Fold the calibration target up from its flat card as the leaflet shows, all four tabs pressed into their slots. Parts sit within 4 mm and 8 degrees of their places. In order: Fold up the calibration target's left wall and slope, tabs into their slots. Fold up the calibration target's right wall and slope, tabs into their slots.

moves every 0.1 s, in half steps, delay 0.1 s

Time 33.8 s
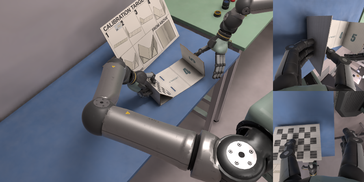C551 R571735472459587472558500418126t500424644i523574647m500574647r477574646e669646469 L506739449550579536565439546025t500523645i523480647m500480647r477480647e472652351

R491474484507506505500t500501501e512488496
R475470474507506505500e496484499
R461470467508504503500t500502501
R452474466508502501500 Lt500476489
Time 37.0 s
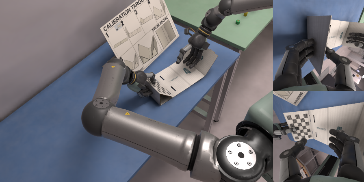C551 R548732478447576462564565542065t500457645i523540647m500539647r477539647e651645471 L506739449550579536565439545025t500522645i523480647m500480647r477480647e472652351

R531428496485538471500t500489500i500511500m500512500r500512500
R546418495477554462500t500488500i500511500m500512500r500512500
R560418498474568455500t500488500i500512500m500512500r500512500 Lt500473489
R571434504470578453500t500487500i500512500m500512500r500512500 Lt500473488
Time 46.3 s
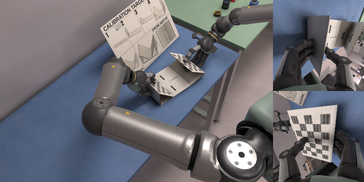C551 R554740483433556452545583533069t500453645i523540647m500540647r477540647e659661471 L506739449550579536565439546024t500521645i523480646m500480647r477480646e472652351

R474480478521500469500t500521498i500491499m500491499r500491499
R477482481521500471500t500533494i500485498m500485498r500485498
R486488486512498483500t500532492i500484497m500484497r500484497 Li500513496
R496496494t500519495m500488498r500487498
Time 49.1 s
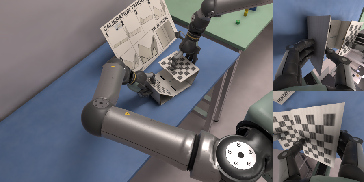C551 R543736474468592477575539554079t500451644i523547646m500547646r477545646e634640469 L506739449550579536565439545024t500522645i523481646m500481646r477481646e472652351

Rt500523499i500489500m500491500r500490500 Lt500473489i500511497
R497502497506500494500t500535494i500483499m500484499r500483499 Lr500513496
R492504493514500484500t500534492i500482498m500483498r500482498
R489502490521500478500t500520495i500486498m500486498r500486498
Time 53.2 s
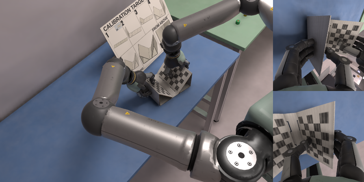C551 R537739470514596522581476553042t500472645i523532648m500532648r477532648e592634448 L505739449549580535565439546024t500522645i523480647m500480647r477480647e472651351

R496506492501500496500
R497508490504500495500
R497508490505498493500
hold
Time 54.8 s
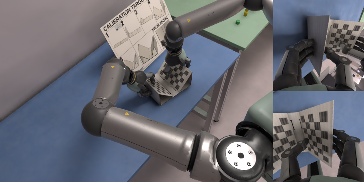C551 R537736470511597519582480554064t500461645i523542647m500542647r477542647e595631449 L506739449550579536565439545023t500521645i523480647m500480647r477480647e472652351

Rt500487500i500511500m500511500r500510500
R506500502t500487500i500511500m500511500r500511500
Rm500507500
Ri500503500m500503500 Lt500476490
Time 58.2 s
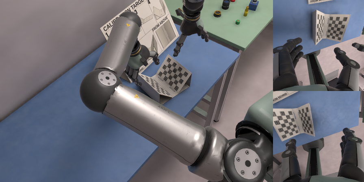C551 R550699470505599509582490556126t500424645i523574647m500574647r477574647e618609452 L503702438526595519577468555091t500555645i523447647m500447646r477447647e478622349

hold
hold
hold
hold
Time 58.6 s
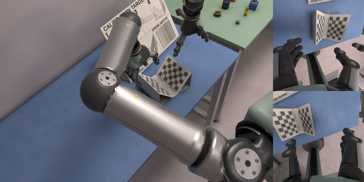C551 R550699470505599509582490556126t500424645i523574647m500574647r477574647e618609452 L503702438526595519577468555091t500555645i523447647m500447646r477447647e478622349

done
